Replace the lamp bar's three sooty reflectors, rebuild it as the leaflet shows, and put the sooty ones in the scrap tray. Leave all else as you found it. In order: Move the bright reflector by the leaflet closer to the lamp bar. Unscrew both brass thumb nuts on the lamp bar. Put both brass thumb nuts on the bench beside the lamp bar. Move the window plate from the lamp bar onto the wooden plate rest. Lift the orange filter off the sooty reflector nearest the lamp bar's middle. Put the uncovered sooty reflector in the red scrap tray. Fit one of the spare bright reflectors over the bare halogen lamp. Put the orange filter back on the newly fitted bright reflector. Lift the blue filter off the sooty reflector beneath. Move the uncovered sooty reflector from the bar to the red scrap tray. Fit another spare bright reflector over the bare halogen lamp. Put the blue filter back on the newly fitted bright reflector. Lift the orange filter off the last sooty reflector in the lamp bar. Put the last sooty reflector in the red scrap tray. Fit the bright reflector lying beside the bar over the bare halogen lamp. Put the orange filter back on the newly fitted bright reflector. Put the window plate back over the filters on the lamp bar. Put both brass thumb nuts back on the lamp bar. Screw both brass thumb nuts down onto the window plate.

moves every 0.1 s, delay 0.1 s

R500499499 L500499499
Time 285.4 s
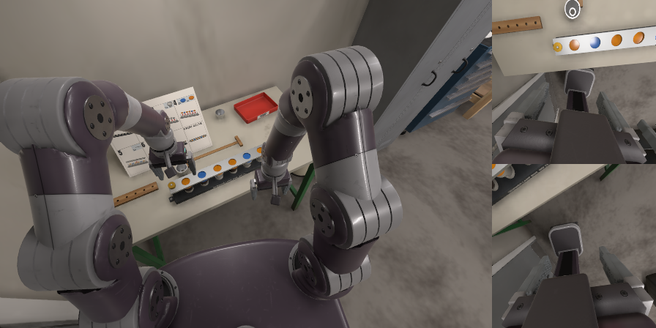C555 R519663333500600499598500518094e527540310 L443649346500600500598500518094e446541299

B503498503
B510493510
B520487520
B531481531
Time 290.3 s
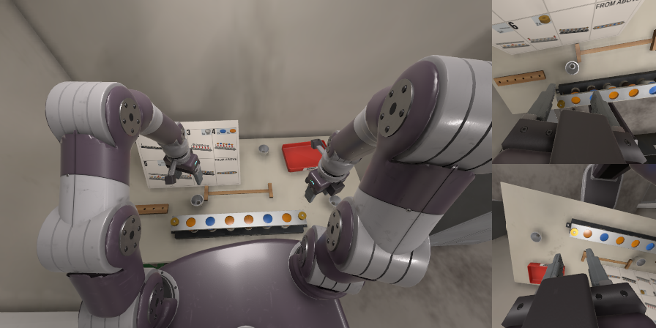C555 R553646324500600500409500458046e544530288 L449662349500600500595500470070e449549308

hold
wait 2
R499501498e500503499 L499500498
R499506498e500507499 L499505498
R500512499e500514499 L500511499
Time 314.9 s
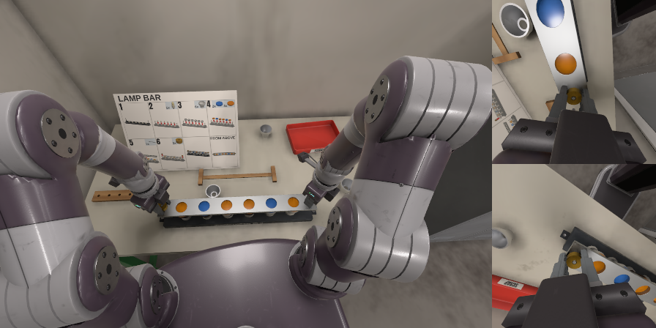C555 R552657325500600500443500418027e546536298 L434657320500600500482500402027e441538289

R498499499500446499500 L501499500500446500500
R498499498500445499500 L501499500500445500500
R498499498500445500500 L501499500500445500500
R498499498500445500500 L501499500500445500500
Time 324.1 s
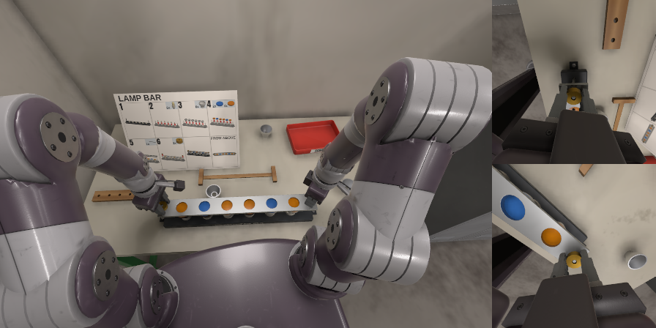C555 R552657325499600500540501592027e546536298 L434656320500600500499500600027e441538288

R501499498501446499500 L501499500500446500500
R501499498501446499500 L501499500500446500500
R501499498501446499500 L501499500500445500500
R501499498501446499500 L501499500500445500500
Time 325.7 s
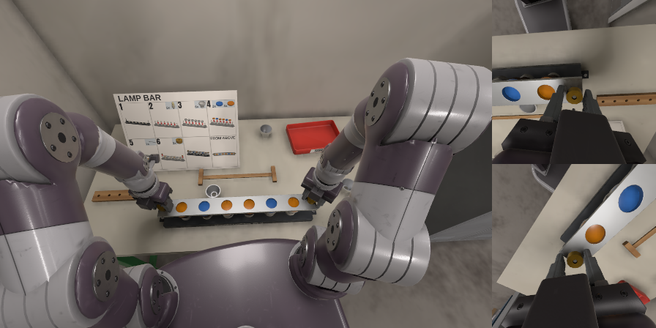C555 R552657324500600500426500567038e546535297 L434656321500600500405500531038e441538287

R500499500500552500500 L500500500500552500500
R500499499500554500500 L500500500500553500500
R500499499500554500500 L500499499500554500500
R500499499500554500500 L500499499500554500500
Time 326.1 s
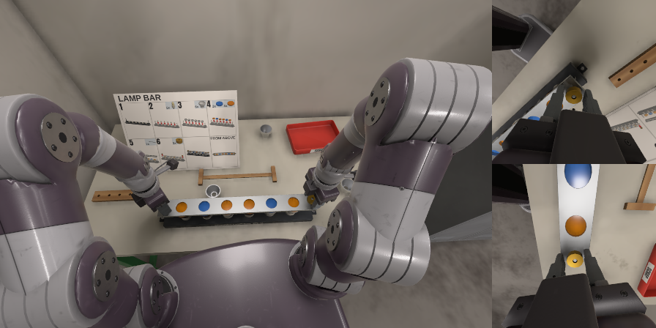C555 R552657324500600500494500600038e546535297 L434656321500600500453500588038e441538287

R500500499500554501500 L499499499500554500500
R500500499500554501500 L499500499500554500500
R500499500500554500500 L500500499500553500500
R499499500500553500500 L500500499500553500500
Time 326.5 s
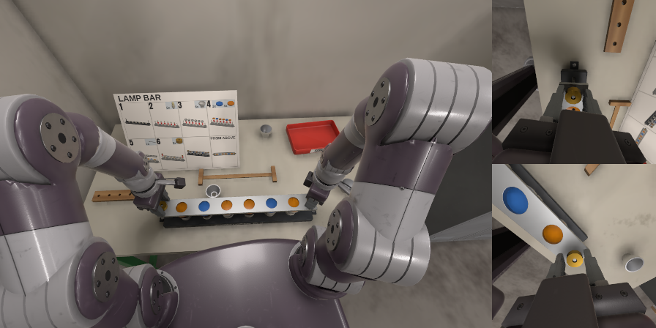C555 R552657324500600500567500575038e546535297 L434656321499600501529500596038e441538287

R499499499500553500500 L500499499499554500500
R500500499500554501500 L500499499499554500500
R500500499500554501500 L500499500500553499500
R500499499500554500500 L500499500500554499500
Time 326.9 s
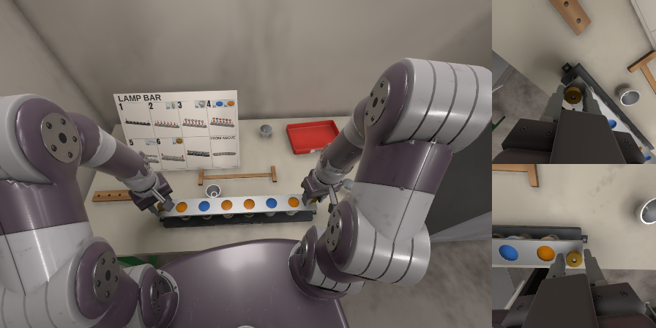C555 R552657324500600500599500516038e546535297 L434656320499600500583500556038e441538287

R500499500500553500500 L500500500500554500500
R500499500501554500500 L500500499500554500500
R500500499501554501500 L500499499500553500500
R500499499500554501500 L500499499500553500500
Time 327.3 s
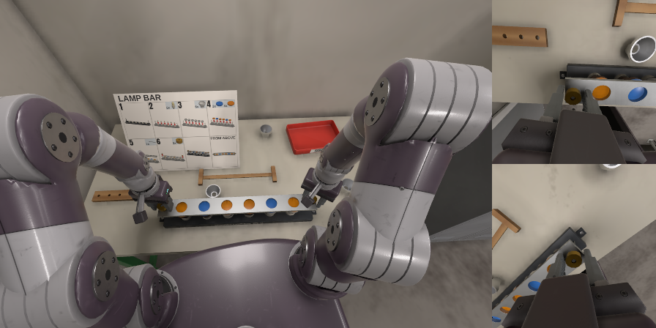C555 R552657325500600500581500441038e546535297 L434656321500600500598500480038e441539288

R500499499500553501500 L500499499500553500500
R500499500500553500500 L500500499500554500500
R499500499500553500500 L500500500500554500500
R499500499500553500500 L500499500500554500500
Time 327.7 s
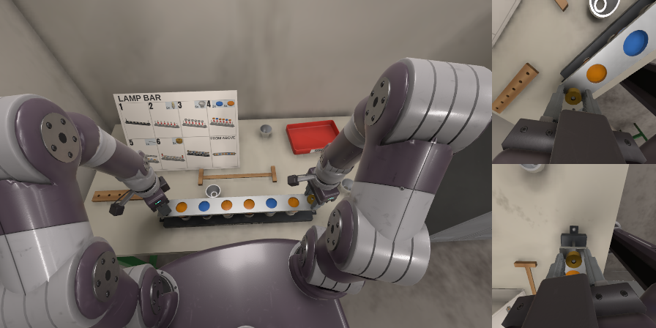C555 R552657325500600500506500400038e546535297 L434656321500600500547500412038e441539288

R500499499500554501500 L499499499500554500500
R500499499501554501500 L499499499500553499500
R500499499501554500500 L500500499500553499500
R500499499500553500500 L500500499501553500500
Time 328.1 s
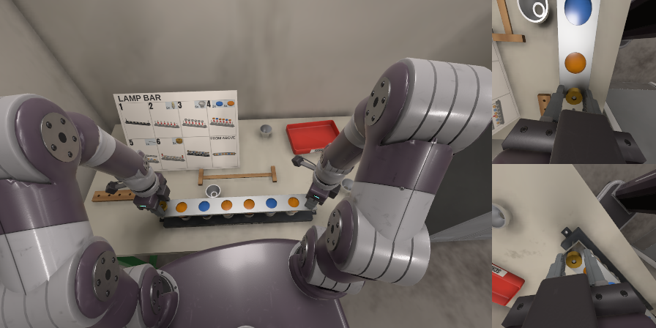C555 R552657324500600500434500425038e546535297 L434656321500600500471500404038e441539288

R500499500500553500500 L500499499501554500500
R500500500500550500500 L500499499500550500500
R500500499500532500500 L500499500500532500500
R500499499500512500500 L500500500500512500500
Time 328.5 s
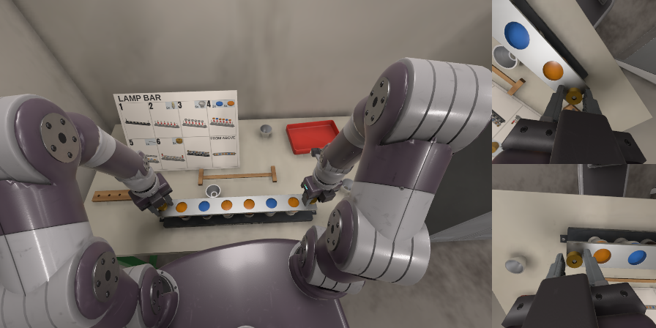C555 R552657325500600500402500481038e546535297 L434656321500600500418500442038e441539287

R500499499500502500500
hold
R500500499500500500462 L500499499500500500462
hold
